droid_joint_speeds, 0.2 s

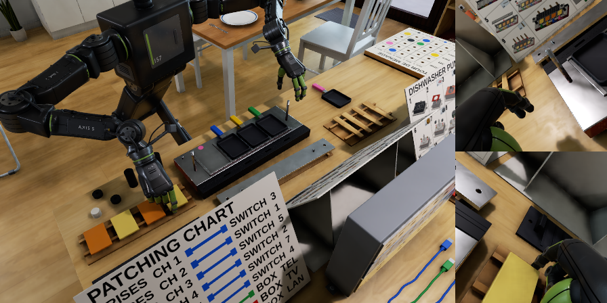R joints 93 77 -106 116 50 -60 68, 468 -375 25, 0 0 -100, 96 -28 0, 50, tips 15 2 125, 15 90 126, 6 45 63, -10 43 56, -22 42 51. L joints 89 64 -92 119 57 -58 52, 493 222 75, 7 -2 -100, -97 24 -7, 88, tips 15 4 124, 24 -98 125, 6 -99 125, -10 -40 66, -21 -39 59. Torso joints 405. Base. Camera 980 -653 767, -48 51 -71, 76 65 -5

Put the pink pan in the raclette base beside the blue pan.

[0.00, 0.00, 0.00, 0.00, 0.00, 0.00, 0.00, 0.63, 0.000, -0.001, 0.005, 0.000, 0.000, 0.000, 0.000, 0.000, 0.000, 0.000, 0.000, 0.000, 0.000, 0.000, 0.000, -0.04, 0.42, -0.01, -0.44, 0.47, 0.46, -0.89, 0.09, 0.000, 0.000, 0.000, 0.000, 0.000, 0.000, 0.000, 0.000, 0.000, 0.000, 0.000, 0.000, 0.000, 0.000, 0.000, -0.001, 0.000, 0.000, 0.00]
